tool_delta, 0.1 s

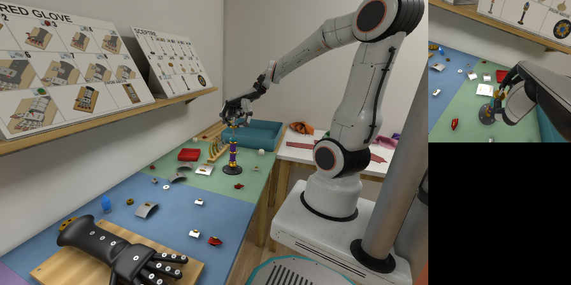R 87 280 878, -16 95 -27, -86 0 52, 16, tips 25 40 154, 25 90 157, 9 64 90, -15 61 80, -32 59 73. Base. Camera 1281, 0 37 93, 100 0 0

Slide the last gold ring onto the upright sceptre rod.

R499499502500500500485t500505498i500495498m500500500r500500500l501500500
